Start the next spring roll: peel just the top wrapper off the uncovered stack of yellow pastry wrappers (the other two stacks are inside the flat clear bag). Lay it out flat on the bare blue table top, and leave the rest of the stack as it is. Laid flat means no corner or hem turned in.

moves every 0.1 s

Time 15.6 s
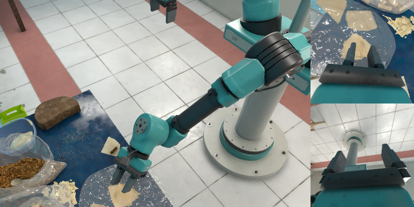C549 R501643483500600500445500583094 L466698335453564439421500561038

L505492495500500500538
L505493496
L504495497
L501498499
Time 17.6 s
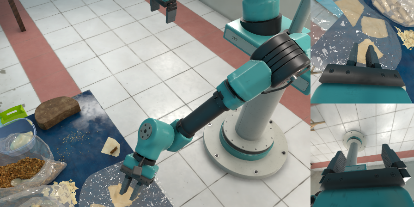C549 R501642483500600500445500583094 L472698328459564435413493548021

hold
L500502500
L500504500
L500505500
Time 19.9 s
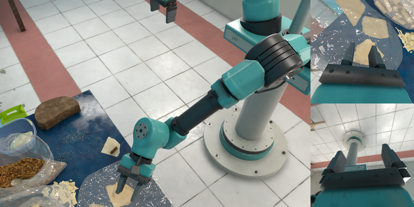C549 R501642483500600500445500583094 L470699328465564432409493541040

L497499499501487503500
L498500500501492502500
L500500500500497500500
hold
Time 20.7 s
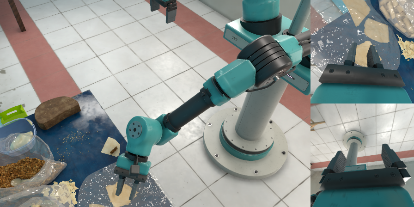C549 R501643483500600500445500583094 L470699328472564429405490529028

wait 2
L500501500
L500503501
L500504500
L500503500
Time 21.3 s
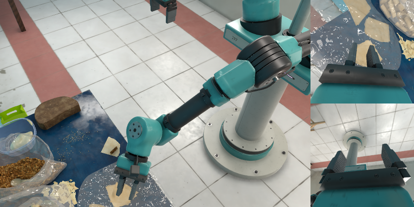C549 R501642483500600500445500583094 L470700328472564429405490529028

L500502500
hold
hold
L499500500500500500504
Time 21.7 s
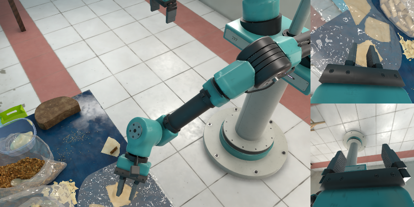C549 R501642483500600500445500583094 L470700328472564429405490529028

L499500500500500500507
L498501500500500499500
L498501500
hold
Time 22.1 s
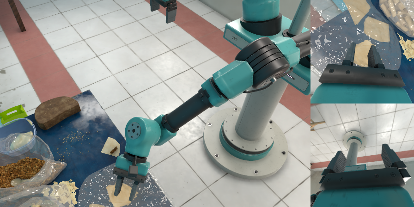C549 R501642483500600500445500583094 L469700328472564429405491529035

hold
L499501501499500498504
L498501501499500497507
L497501501499500498500
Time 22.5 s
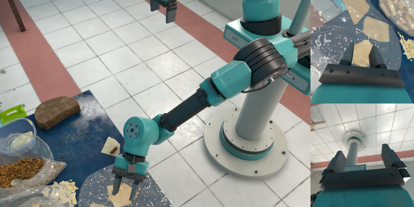C549 R501642483500600500445500583094 L468700329474564428404494529042

L498501501499500499504
L498500501500500499500
L498501500
hold
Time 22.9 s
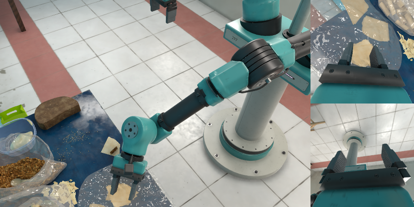C549 R501642483500600500445500583094 L467700329475564428404495529046

hold
hold
L500497500
L500495499500501500493
L500495498500506501500
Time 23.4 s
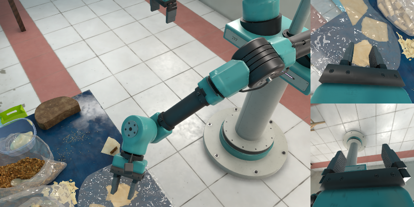C549 R501643483500600500445500583094 L467699329474564428405495531039

L501498496500511501490
L501498496501514501500
L500499497501514501493
L501500496501514502500
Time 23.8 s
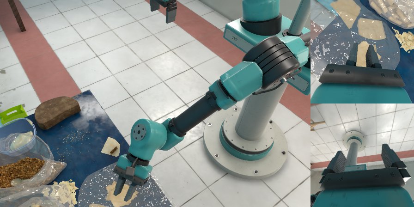C549 R501642483500600500445501583094 L468699328461564434412494547025

L501500496501515502493
L501499496501515501500
L500499497501514501500
L500502498501508501500
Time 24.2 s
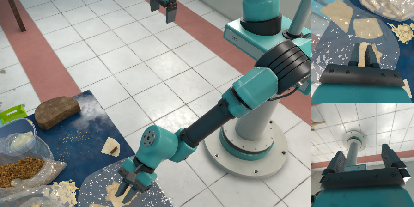C549 R501643483500600500445500583094 L468699326446564446425491565018

L500504499
L500504500500501500500
L500504500500501500504
L499502501499500500500
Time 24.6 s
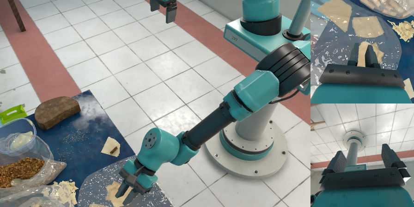C549 R501642483500600500445500583094 L468700326445564447426491566022

L498501501499500499507
L498500502499500498500
L498500502499500498505
L498500502499500499500
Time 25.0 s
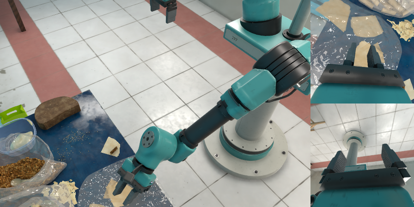C549 R501643483500600500445500583094 L467700327446564446426494567032

L498500501
L499500501
hold
hold
L499500501499500499505
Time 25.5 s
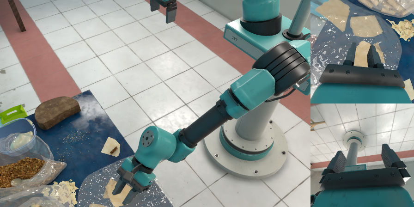C549 R501642483500600500445500583094 L467700327446564445426495567032

L498500502499500499512
L497500503
L497500502499500499508
L496500503
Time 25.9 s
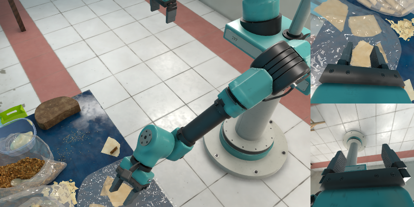C549 R501642483500600500445500583094 L466700328447564444426497567051

L496500503499500499507
L497500503
L497501502500500499505
L498501502
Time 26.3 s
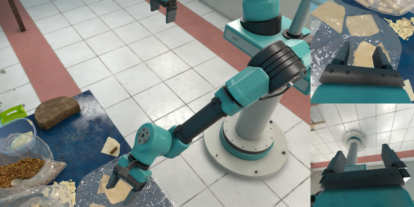C549 R501642483500600500445500583094 L464700329448564444426498567063

L498501502499500500500
L499500501
hold
hold
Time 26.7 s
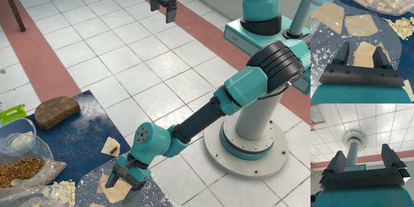C549 R501643483500600500445500583094 L464700330448564443426499567063

hold
L500497500
L499494501500499499503
L495495507500498499503
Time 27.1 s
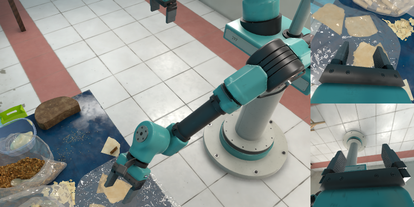C549 R501643483500600500445500583094 L463699330449564443425499566066

L491498512499496499495
L490500514498495498500
L490500515498495498493
L490499515499495498500
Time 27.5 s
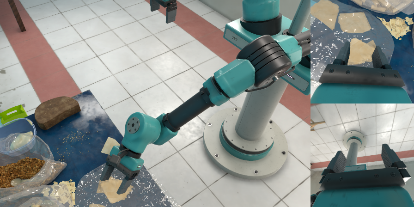C549 R501642483500600500445500583094 L459699337454564438421502561059

L490500513499495498500
L494502508
L498506503
L500505500
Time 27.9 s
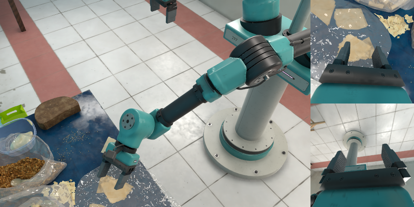C549 R501643483500600500445500583094 L457700339458564436419504558059

L500504500
hold
hold
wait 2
L500501500499500499500
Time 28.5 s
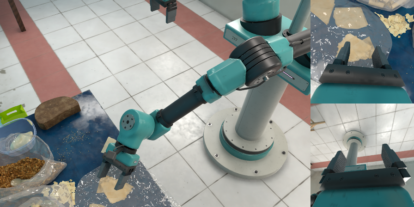C549 R501642483500600500445500583094 L457701339457564436419504558059

hold
L500501500499500499500
hold
hold
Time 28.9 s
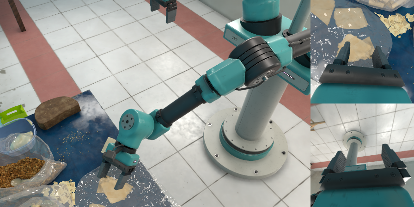C549 R501642483500600500445500583094 L457701340458564435419506558059

L500502500501500500503
L501502499501500501507
L502502498
L502502498500501500505
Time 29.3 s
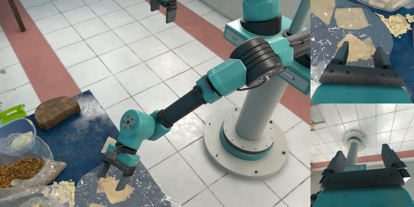C549 R501642483500600500445500583094 L457701339457564436419504558066

L502501498
L502502499
L502502499
hold
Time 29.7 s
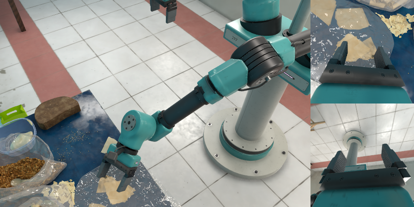C549 R501642483500600500445500583094 L458701339457564436419504559071

hold
hold
L501498499
L500494499
L497494498500504500500
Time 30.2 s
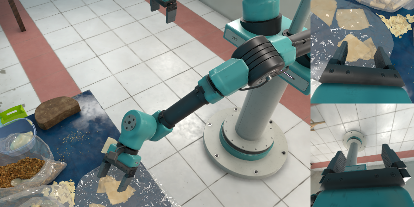C549 R501642483500600500445500583094 L458700338457564436419504559071

L494497496500508500500
L494499494500509500500
L494500496500509500500
L497502497500506500500
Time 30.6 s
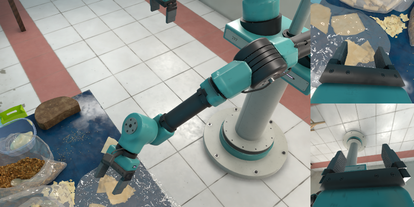C549 R501643483500600500445500583094 L455699337449564442427504568071

L499505499
L499505500
L500504500500500500503
L501502499
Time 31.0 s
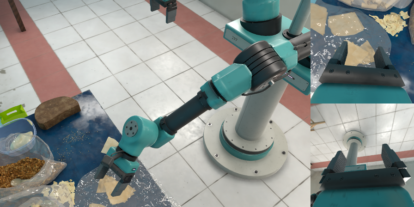C549 R501642483500600500445500583094 L455701337448564444429504570072

L501501499500500500507
L502501498
L502502498500499500504
L502502498
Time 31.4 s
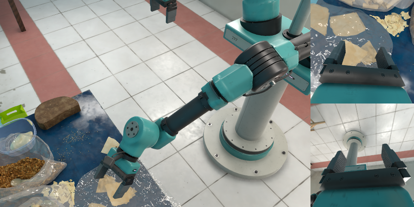C549 R501642483500600500445500583094 L456701336448564443428504570082

L502501499500500500504
L503501498
hold
L501501499
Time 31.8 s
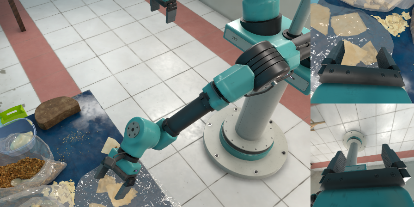C549 R501642483500600500445500583094 L456701335448564443428503570086

hold
hold
L501501499500499500504
L502501498
hold
